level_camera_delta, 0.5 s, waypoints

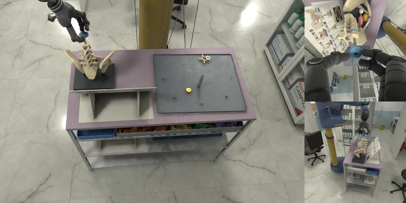R -265 886 880, 46 89 6, 3 -8 100, 24, tips 0 -24 159, 15 25 161, -15 20 159. Base. Camera 2159, 5 86 51, 100 -6 0

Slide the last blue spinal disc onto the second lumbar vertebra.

R500520499500501502485t500503499i500495498m500500500 B500500500
